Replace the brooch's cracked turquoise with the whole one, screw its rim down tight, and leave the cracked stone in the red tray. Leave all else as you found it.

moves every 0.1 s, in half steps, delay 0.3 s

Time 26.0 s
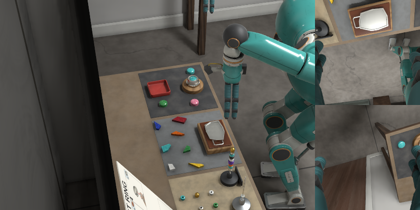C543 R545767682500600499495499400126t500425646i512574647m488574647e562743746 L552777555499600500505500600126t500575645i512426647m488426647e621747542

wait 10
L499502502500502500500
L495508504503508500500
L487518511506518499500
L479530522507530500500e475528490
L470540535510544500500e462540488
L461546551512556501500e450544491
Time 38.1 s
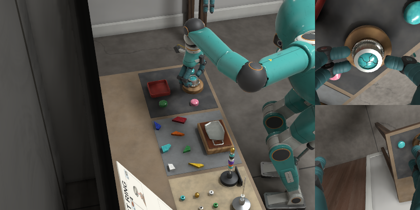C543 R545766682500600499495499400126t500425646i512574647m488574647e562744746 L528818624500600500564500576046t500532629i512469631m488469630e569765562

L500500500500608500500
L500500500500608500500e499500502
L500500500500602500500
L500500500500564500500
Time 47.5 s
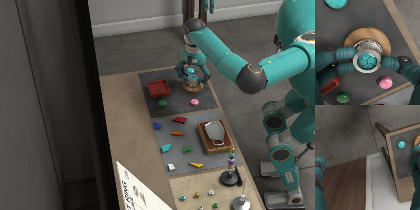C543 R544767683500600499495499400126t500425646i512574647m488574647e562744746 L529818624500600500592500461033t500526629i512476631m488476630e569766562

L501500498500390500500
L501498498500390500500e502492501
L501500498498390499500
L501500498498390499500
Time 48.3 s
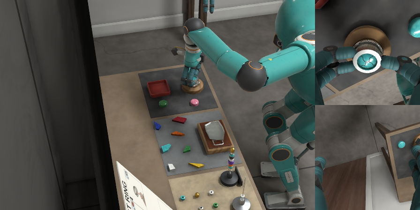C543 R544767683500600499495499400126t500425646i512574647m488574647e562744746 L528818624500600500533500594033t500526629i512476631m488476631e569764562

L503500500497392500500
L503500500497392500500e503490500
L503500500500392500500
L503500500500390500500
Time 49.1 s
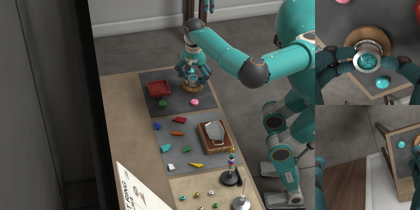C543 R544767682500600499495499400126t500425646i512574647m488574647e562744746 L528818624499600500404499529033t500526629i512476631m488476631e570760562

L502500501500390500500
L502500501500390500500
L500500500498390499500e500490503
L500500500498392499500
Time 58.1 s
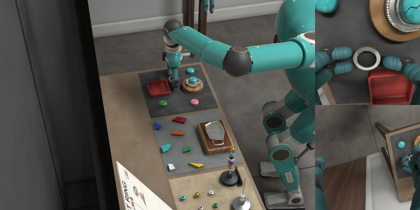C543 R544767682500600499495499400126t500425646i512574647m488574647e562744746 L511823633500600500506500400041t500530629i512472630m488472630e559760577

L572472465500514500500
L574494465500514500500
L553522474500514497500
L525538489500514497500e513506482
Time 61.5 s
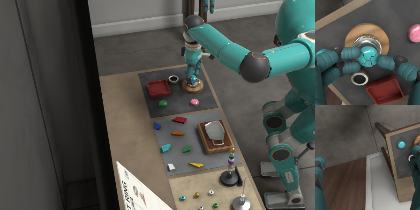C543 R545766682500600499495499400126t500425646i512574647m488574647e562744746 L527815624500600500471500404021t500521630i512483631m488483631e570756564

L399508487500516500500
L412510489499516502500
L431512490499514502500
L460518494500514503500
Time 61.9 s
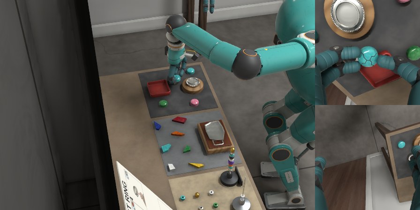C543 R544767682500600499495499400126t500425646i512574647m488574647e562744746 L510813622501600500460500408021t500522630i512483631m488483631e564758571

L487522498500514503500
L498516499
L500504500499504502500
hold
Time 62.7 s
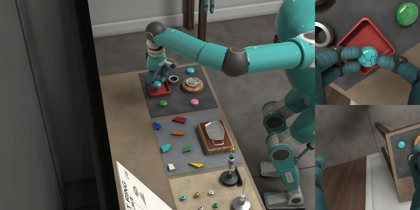C543 R545767682500600499495499400126t500425646i512574647m488574647e562744746 L495818620500600500446500416021t500522630i512483631m488483631e557763579

L500516500
hold
hold
L500502500
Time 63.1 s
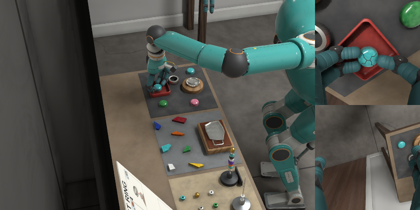C543 R544767682500600499495499400126t500425646i512574647m488574647e562744746 L495823620500600500446500416021t500522630i512483631m488483631e557764579

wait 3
Lt500497498i500503498m500502499
Lt500499500i500501500m500501500
Lt500502500i500498500m500498500
L500500500500504500500t500503500i500497500m500497500
L500490500501512498500t500505500i500495500m500495500
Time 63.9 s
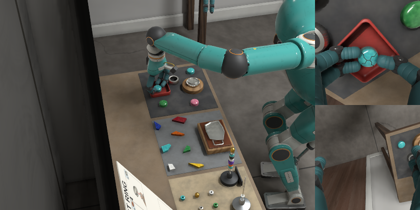C543 R545767682500600499495499400126t500425646i512574647m488574647e562744746 L495824620500600500446500416022t500522630i512483631m488483631e557764579

L500476500501520498500t500508501i500492500m500492500
L505458503500524500500t500504500
L515450513500524500500
L542462535500524500500t500499499
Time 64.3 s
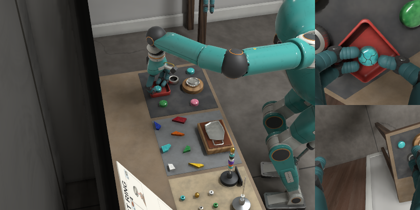C543 R545767682500600499495499400126t500425646i512574647m488574647e562744746 L495823620500600500443500418027t500524630i512481631m488480631e557764579

L565482557500524500500
L577496565500524500500
L580500567501524498500
L580502567501524498500
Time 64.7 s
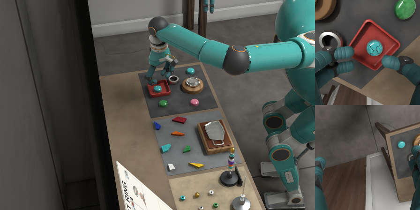C543 R545767682500600499495499400126t500425646i512574647m488574647e562744746 L500814623500600500429500429037t500528630i512474631m488474631e559760578

L578504566501524498500e499488509
L565508554501524498500e496490512
L550514541501526498500
L526522521501526498500
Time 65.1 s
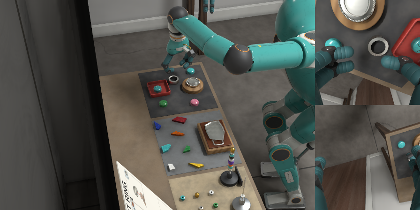C543 R545767682500600499495499400126t500425646i512574647m488574647e562744746 L515814636500600500419500442037t500528630i512474631m488474631e560758577

L507522507501522498500
L500516500500514500500
hold
L500500500
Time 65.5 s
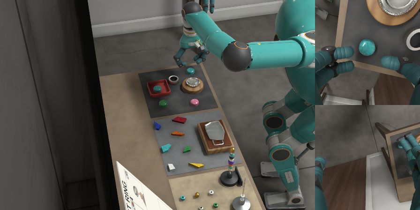C543 R545767683500600499495499400126t500425646i512574647m488574647e562744746 L528817646500600500408500460037t500528630i512474631m488474631e559758579

hold
L500502500
L499510502
L499522502
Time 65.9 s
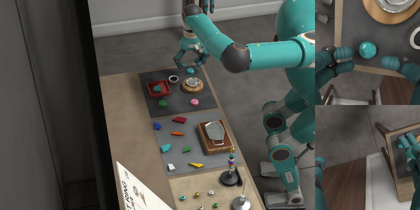C543 R545766682500600499495499400126t500425646i512574647m488574647e562744746 L528819647500600500406500466037t500528630i512474631m488474631e559759579

L500528500
L500528500
L500520500
L500512500
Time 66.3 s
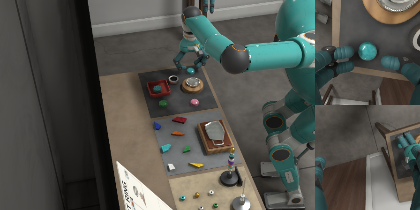C543 R545767682500600499495499400126t500425646i512574647m488574647e562744746 L527822647500600500406500466037t500528630i512474631m488474631e558760579

L500506500
hold
hold
hold
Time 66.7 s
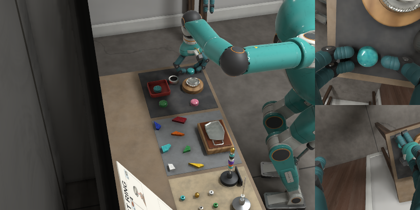C543 R545767682500600499495499400126t500425646i512574647m488574647e562744746 L527826647500600500406500466037t500528630i512474631m488474631e558762579

Lt500494500i500506500m500505500
hold
Lm500505500
Lt500497500i500506500m500505500
Li500506500m500505500
Lt500498500i500506500m500505500
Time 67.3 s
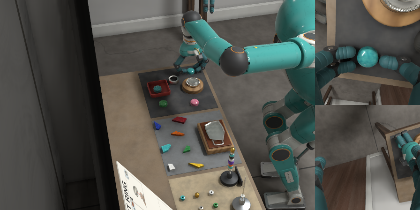C543 R545767682500600499495499400126t500425646i512574647m488574647e562744746 L527826647500600500406500466029t500524630i512478631m488477631e558762579

Lt500503500i500500499m500505500
Lm500502500
Lt500498498i500503498m500501499
Lt500495498i500505498m500502498
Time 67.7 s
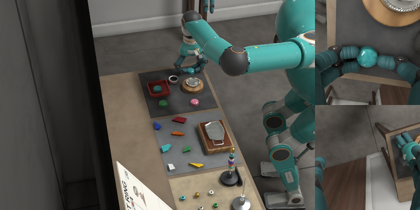C543 R545766682500600499495499400126t500425646i512574647m488574647e562744746 L527826647500600500406500466022t500522630i512482632m488482631e558762579

Lt500496499i500504499m500501499
hold
Lt500496499i500504499m500502499
L500496500500494500500
L500490500500482500500i500505498
L500476500500472500500
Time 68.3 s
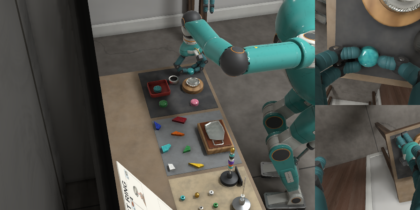C543 R545767682500600499495499400126t500425646i512574647m488574647e562744746 L527826647500600500406500466022t500522629i512483631m488484630e558762579

L500458500500470500500
L500448486500470500500
L503446458500470500500
L505458432500470500500
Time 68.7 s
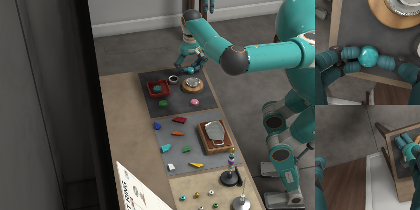C543 R544767682500600499495499400126t500425646i512574647m488574647e562744746 L527823647500600500411500455022t500522630i512483631m488484630e558761579

L505478415500472500500e545488441
L504498419500472500500e544492445
L503510438500470500500
L501516464498470499500
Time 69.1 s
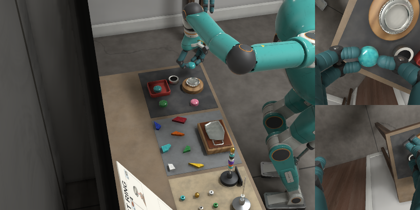C543 R545766683500600499495499400126t500425646i512574647m488574647e562744746 L528813639500600500423500436022t500522630i512483631m488484630e563756573

L502518484498470499500
L500514497500478500500
L500506500500490500500
hold
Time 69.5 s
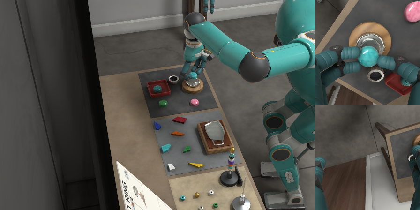C543 R545766682500600499495499400126t500425646i512574647m488574647e562744746 L529814625500600500439500421022t500522630i512483631m488484630e570756564

hold
hold
L499502502
L499504502
L500508500
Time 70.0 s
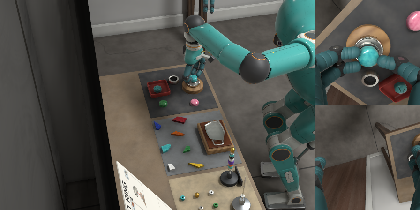C543 R545767682500600499495499400126t500425646i512574647m488574647e562744746 L529816625500600500448500415022t500522630i512483631m488484630e570757563

L500512500
L498512499
hold
hold
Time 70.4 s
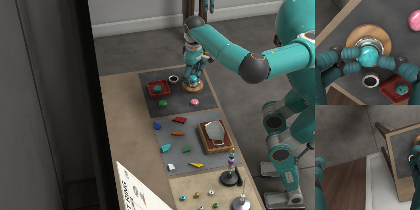C543 R545767682500600499495499400126t500425646i512574647m488574647e562744746 L529817625500600500447500415022t500522630i512483631m488484630e570757563

L500502500
Lt500495498i500506497m500502500
hold
Lt500496499i500505498
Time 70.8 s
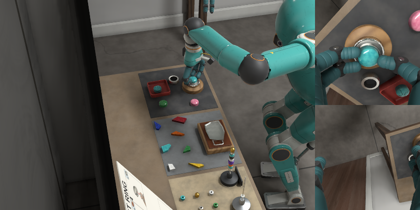C543 R545767682500600499495499400126t500425646i512574647m488574647e562744746 L528818625500600500447500415022t500522630i512483631m488484630e570757563

Lt500499499i500502499m500500499
Lt500501500i500499500m500499500
Lt500503500i500498500m500498500
L500498500t500504500i500496500m500496500
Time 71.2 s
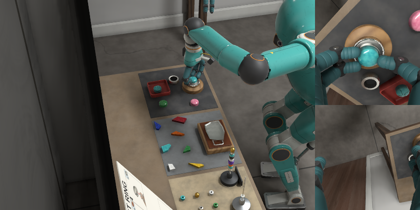C543 R545767682500600499495499400126t500425646i512574647m488574647e562744746 L528818625500600500447500415021t500522630i512483631m488484631e570757563

L500490500500488500500t500505501i500495500m500495500
L497478500500474500500t500510500i500488500m500487500
L485470507500468500500t500507500
L470468515500468500500
L441480527500468500500
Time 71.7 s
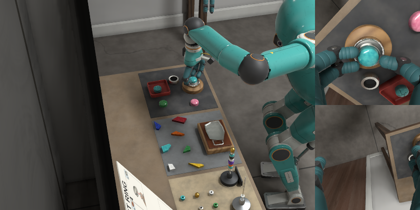C543 R545767682500600499495499400126t500425646i512574647m488574647e562744746 L528818625500600500448500414027t500525630i512480631m488481631e570757563

L420500536500468500500i500499499
L431520531500468500500
L454532519499468502500
L480534508499468502500e488506516
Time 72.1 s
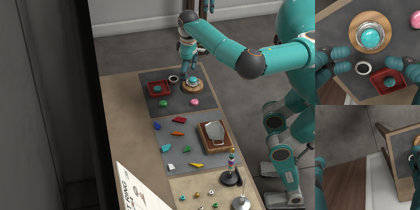C543 R545766682500600499495499400126t500425646i512574647m488574647e562744746 L521812628500600500472500404046t500533630i512470631m488470631e566756569

L493528503499470502500
L500514500500482503500
hold
L500500500500500500500
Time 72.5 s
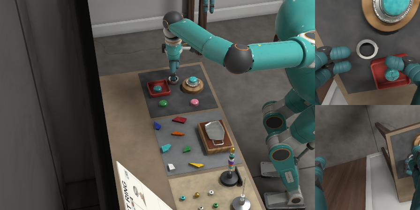C543 R544766682500600499495499400126t500425646i512574647m488574647e562744746 L511817633501600500496500400046t500533630i512469630m488469631e560758577

hold
hold
L500510500
L500522500
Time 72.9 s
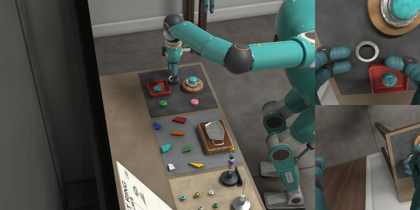C543 R545767682500600499495499400126t500425646i512574647m488574647e562744746 L511819633500600500504500400046t500533630i512469630m488469631e560758577

L500530500
L500528500
L502522501
L502512501
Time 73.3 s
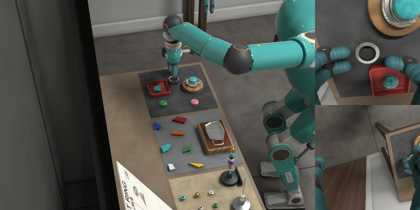C543 R545767682500600499495499400126t500425646i512574647m488574647e562744746 L511821633500600500504500400046t500533630i512469630m488469631e560759577

hold
hold
hold
Lt500493500i500508500m500509500
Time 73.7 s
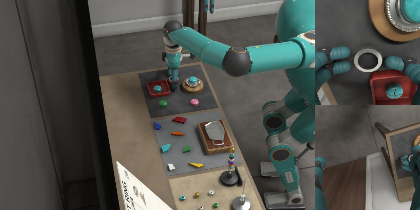C543 R545767682500600499495499400126t500425646i512574647m488574647e562744746 L511826633500600500504500400046t500533630i512469630m488469631e559761577

Lt500489500i500511500m500511500
Lt500494500m500507500
Lt500501500i500501500m500501500
Lt500495497i500504498m500505497
Lt500487493i500509495m500511494
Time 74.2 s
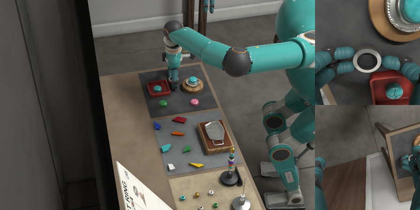C543 R545767682500600499495499400126t500425646i512574647m488574647e562744746 L511826633500600500504500400034t500527630i512476631m488476631e559761577

Lt500482491i500514493m500515493
hold
L500496500500498500500t500483492i500515493m500516493
L500486500
L500468500500496500500
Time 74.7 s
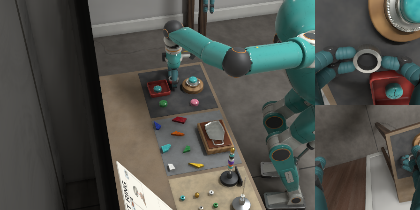C543 R544767682500600499495499400126t500425646i512574647m488574647e562744746 L511826633500600500504500400033t500526629i512476630m488476630e559761577

L500450500500494500500
L512440494
L534440483500496500500
L559452473500496500500
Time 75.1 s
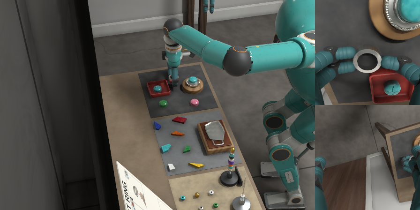C543 R544767682500600499495499400126t500425646i512574647m488574647e562744746 L511823633500600500506500400033t500526629i512477630m488476630e559760577

L574474465500496500500
L568500467501494498500
L546520477
L525526489500496497500e514502483
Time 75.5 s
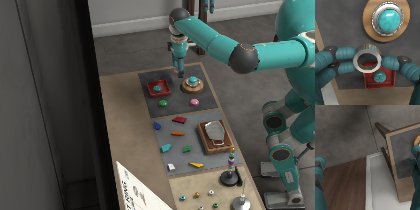C543 R544767683500600499495499400126t500425646i512574647m488574647e562744746 L516812630500600500509500400033t500526629i512477630m488476630e565755572

L510522497498496499500e505498496
L502512501500496500500
L500506500
hold
